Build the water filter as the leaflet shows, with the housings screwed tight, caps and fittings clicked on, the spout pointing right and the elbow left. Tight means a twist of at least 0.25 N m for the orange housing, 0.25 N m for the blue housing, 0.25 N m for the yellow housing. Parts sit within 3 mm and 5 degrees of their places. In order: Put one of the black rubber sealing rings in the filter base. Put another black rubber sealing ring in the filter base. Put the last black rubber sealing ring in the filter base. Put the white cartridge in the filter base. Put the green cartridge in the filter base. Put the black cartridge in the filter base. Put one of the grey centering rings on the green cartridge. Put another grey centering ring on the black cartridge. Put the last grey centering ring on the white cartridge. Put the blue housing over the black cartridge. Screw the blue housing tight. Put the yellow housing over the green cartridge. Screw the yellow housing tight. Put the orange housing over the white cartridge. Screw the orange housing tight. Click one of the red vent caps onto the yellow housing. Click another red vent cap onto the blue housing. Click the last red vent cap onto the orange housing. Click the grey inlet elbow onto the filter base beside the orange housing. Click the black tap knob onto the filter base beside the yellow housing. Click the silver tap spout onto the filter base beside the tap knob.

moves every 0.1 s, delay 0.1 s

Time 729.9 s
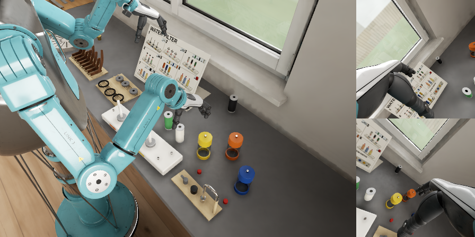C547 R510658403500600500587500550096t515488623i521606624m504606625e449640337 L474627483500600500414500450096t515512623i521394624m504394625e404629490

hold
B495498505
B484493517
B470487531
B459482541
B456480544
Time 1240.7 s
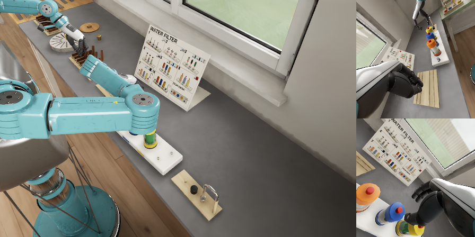C547 R454674444507600495580498560043t515518624i524576625m506576625e476624376 L382671523499600499403499525000t515457623i524450625m506449624e291612518

R533501465
R533500466500501501500
R533500465
R532500464500500501500
R532501464
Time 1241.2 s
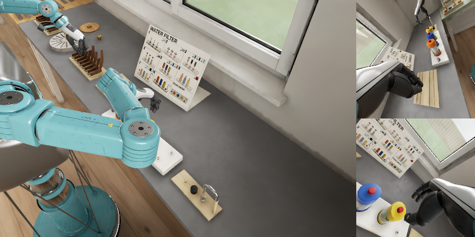C547 R472674425505600494580499560043t515518624i524576625m506576625e478620348 L383671523499600499403499525000t515457623i524450625m506449624e291612518

R533501465
R533504465
R532508465
R531513465500500501500
R529517466
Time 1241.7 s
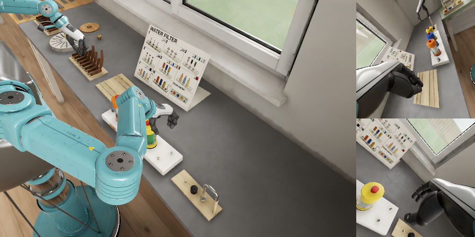C547 R487676408505600494580500560043t515518624i524576625m506576625e470616323 L382671523499600499403499525000t515457623i524450625m506449624e291612518

R527523468
R526527469
R525530470
R525531471
R524531471
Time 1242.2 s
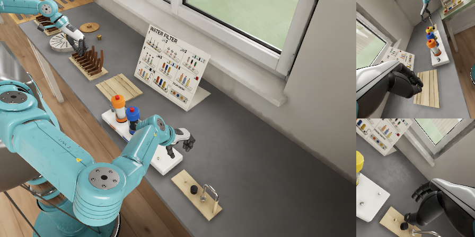C547 R503690390504600494580501560043t515518624i524576625m506576625e463615312 L382671523499600499403499525000t515457623i524450625m506449624e291612518

R523531472
R521535475
R517538479
R512538485e507510511
R508535490
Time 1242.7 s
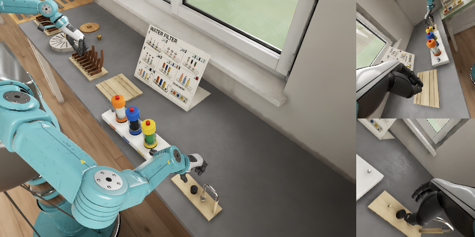C547 R514709377504600494580501560043t515518624i524576625m506576625e463618312 L383671523499600500403499525000t515457623i524450625m506449624e291612518

R505526495
R502520497
R501510499
hold
hold
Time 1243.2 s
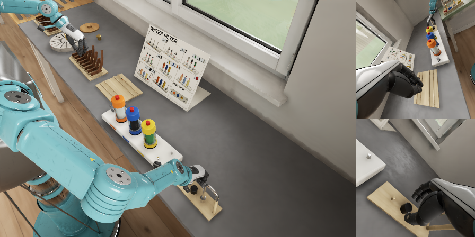C547 R516719375504600494580500560043t515518624i524576625m506576625e465623317 L383671523499600500403499525000t515457623i524450625m506449624e291612518

R500502499
R500506499
R500509500
R500510501
R500510501
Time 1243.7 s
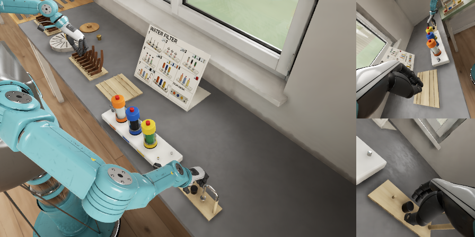C547 R516722374504600494580500560043t515518624i524576625m506576625e465624318 L383671523499600500403499525000t515457623i524450625m506449624e291612518

R499509500
R500506499
R500504499
R500502500
hold
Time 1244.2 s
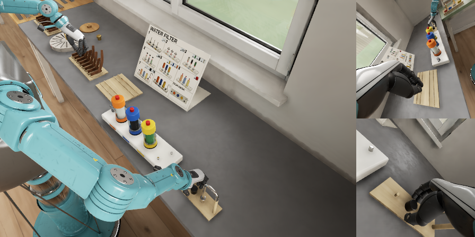C547 R515726374504600494580500560043t515518624i524576625m506576625e466626319 L383671523499600500403499525000t515457623i524450625m506449624e291612518

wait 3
Rt500506500i500495500m500495500
hold
Rt500506500i500495500m500495500
Rt500504500i500495500m500495500
Rt500504500i500495500m500495500
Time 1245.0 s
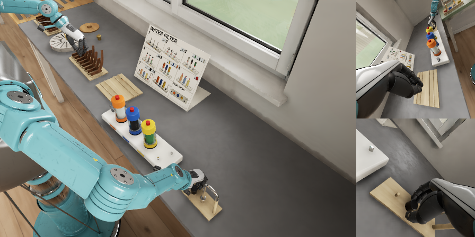C547 R515726374504600494580500560033t516523624i524571625m506571625e466627319 L382671523499600500403499525000t515457623i524450625m506449624e291612518

Rt500504500i500495500m500495500
Rt500504500i500494500m500495500
Rt499504500i500499500m500499500
Rt499504500
Rt500504499i500495499m500496499
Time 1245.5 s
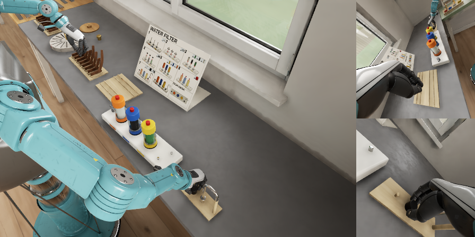C547 R516726374504600494580500560023t516528625i524566626m506566626e466627319 L383671523499600499403499525000t515457623i524450625m506449624e291612518

Rt501510497i499491498m500492497
Rt502514495i499489497m500490496
hold
Rt501515496i498490497m499491497
hold
hold
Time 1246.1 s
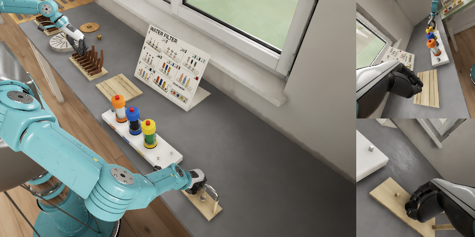C547 R516726374504600494580500560020t516530624i524565626m507565625e466627319 L383671523499600499403499525000t515457623i524450625m506449624e291612518

R499492500
R499482500
R499473501
R497469503
R491472509
